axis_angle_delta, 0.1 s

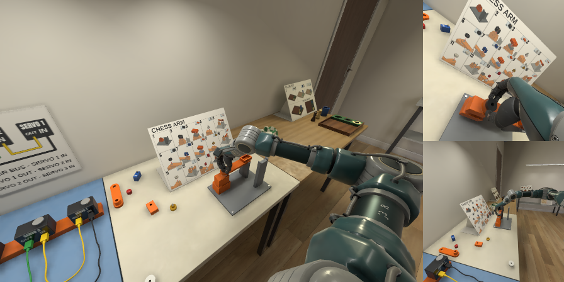R 442 -460 905, -1 0 -100, 96 -28 -1, 23, tips 15 28 124, 24 66 125, 6 66 125, -10 43 56, -22 42 51. Base. Head -44 33. Camera 115 -68 1371, 60 -58 -54, -70 -72 0

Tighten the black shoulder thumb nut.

position: 0.0 0.0 0.0; rotation: 0.00 0.00 -1.00 24.5; gripper: 0.8; thumb: 0.2 1.4 -0.4; index: -0.1 -0.6 -0.2; middle: 0.0 -0.7 -0.3; ring: -0.1 0.0 0.1; little: 0.0 0.0 0.0
base: 0.0 0.0 0.0
head: 0.1 0.0
